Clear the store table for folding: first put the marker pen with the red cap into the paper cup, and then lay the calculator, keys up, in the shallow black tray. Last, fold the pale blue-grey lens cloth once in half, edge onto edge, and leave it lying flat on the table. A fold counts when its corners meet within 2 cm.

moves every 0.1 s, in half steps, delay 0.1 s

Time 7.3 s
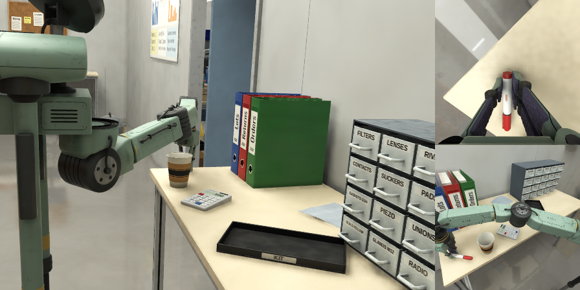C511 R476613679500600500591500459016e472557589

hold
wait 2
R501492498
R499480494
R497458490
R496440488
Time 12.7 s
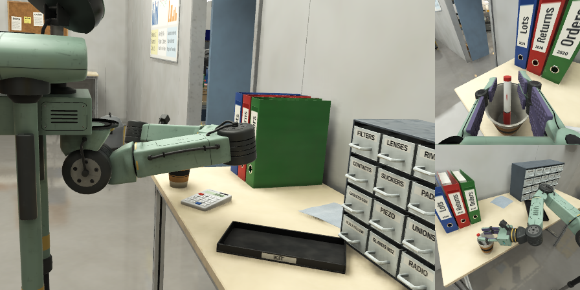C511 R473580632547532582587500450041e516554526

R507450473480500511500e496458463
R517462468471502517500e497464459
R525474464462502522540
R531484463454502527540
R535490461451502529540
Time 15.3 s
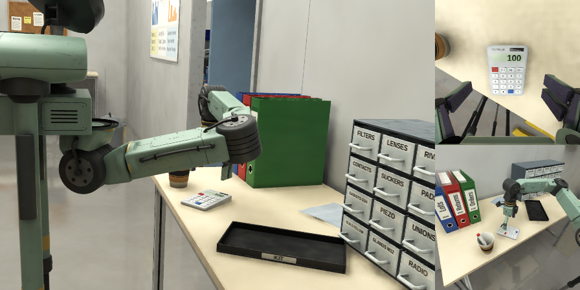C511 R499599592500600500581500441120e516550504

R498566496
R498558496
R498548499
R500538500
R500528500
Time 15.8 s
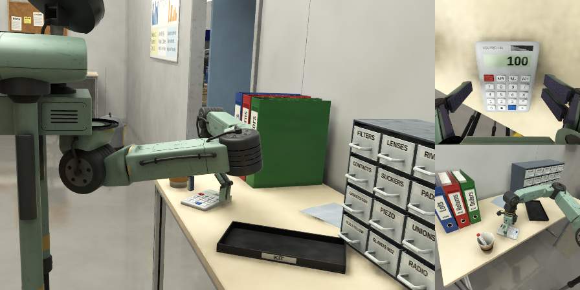C511 R499614591500600500581500441120e518557503

R498520499
hold
R500502500
hold
R500500500500500500460
hold
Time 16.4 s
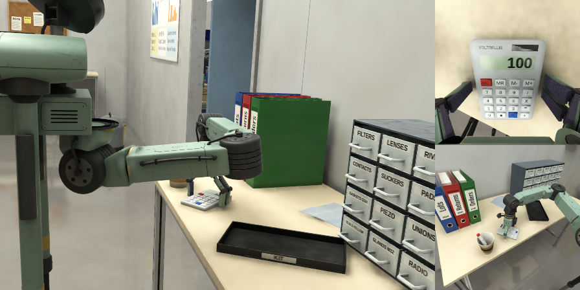C511 R499616591500600500581500441120e518558502

hold
hold
hold
hold
hold
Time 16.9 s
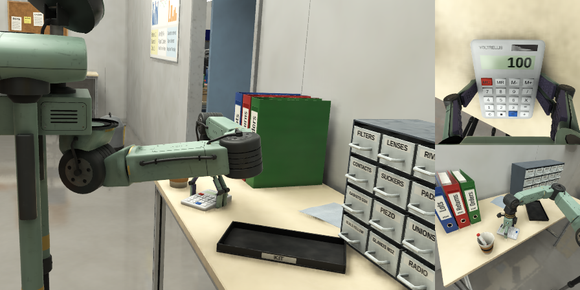C511 R499616591500600500581500441100e518558502

hold
hold
hold
R502496501
R502486501
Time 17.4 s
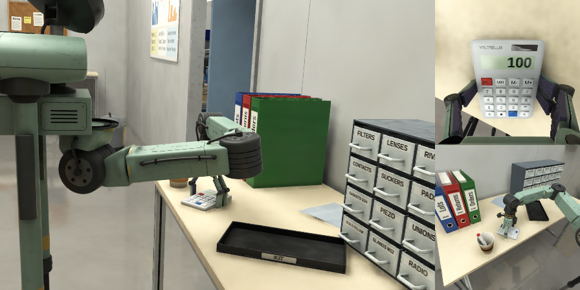C511 R499616591500600500581500441100e518557502

R503468495500502500500
R508454489500506500500
R523448477500514500500e494482474
R538450463500522500500
R556462441500532500500
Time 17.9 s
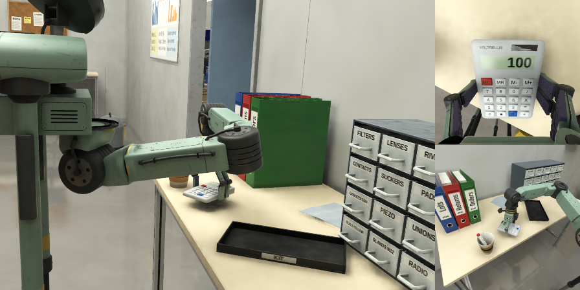C511 R503606587500600500576500435099e516553497

R566472427499542502500
R572480418499546502500
R574486412498548499500
R569490409498546499500
R565492407498546499500e467500425
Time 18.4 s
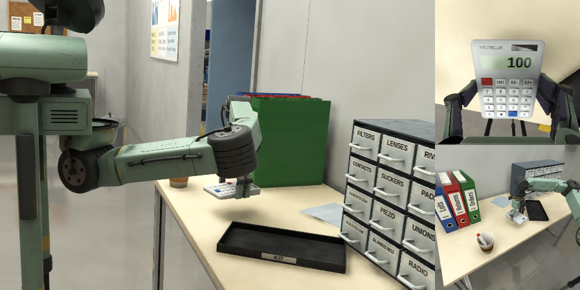C511 R521599566500600500544500410099e509550474

R562496404498546499500e466506430
R562500402498548499500
R557504401500546500500
R553508400500544500500
R548510397498540499500
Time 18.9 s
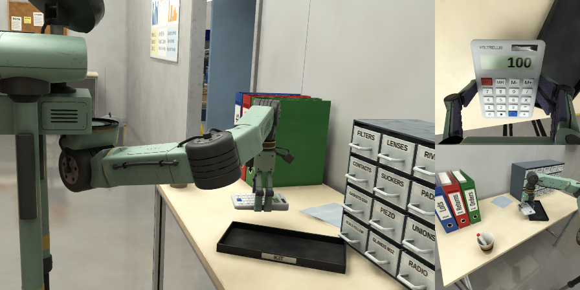C511 R538599539500600501501501400099e499552456

R545512395498534499500
R538512407498526499500
R530510426500518500500
R521506446499512502500
R511504466497506500500
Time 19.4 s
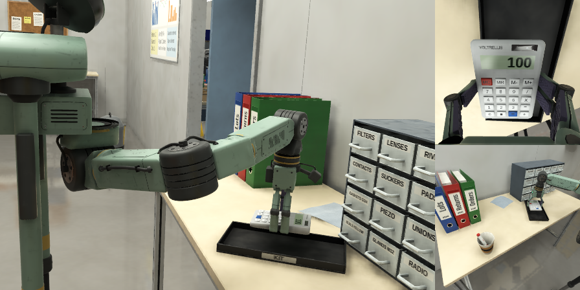C511 R548602514500600501475501403099e490554446

R505502486498502499500
R502500497
hold
hold
R499510502
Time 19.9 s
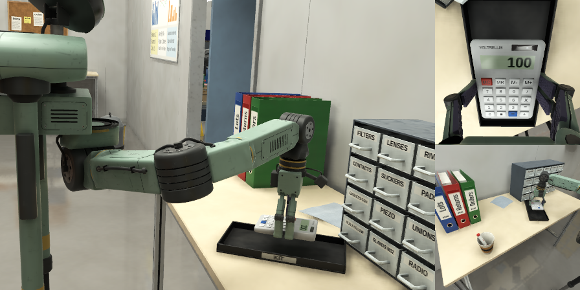C511 R549603511500600500473500404099e489554445

R497522500
R496532499
R496538499e501526496
R498536499
R500528500
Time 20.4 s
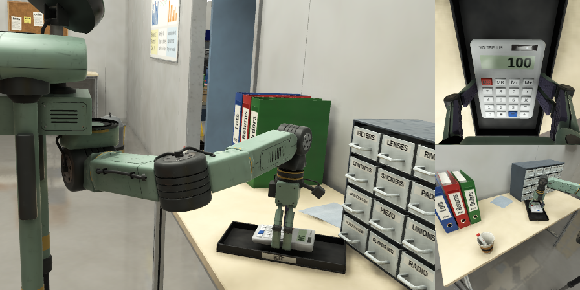C511 R548612511500600500474500404099e489559444

R500518500
R500512500500500500513
R500506500
R500502500
hold
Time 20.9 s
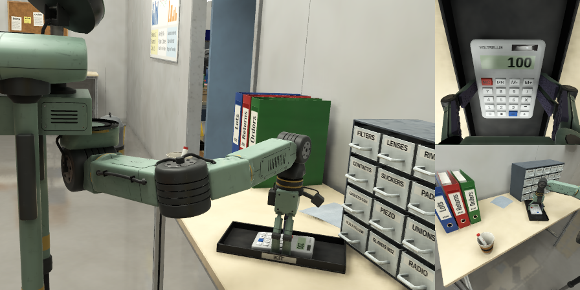C511 R548615511500600500474500404107e489560444

hold
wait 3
R500492500
R500480500
R499466504
R498456510500496500508
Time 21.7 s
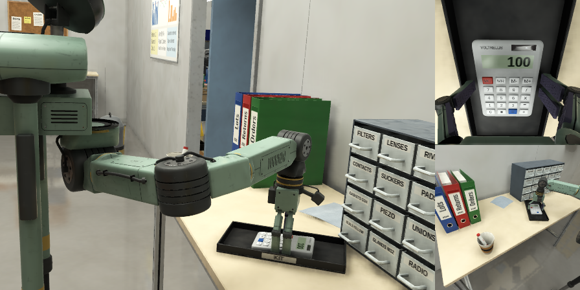C511 R548612511500600500473500404113e489558444

R494452525500488497500
R492452546500482497500
R493462573499470494500
R500476590499462494500
R511484603500456493500
